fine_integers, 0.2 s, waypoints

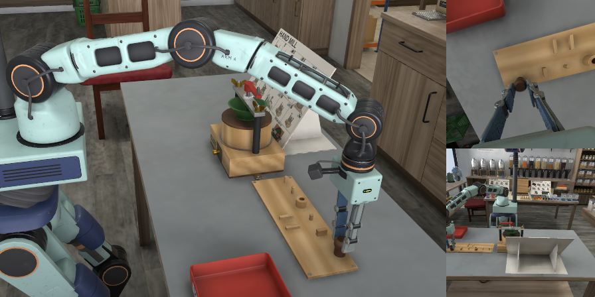R 618 -348 855, 0 0 -100, -1 100 0, 31. Base. Camera 141 -1052 1521, 24 84 -49, 96 -27 2
61762,-34764,85461,-119,31396,19,3064,0,0,0

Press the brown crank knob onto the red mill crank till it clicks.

61650,-34504,86361,-127,31400,28,0,3,0,0
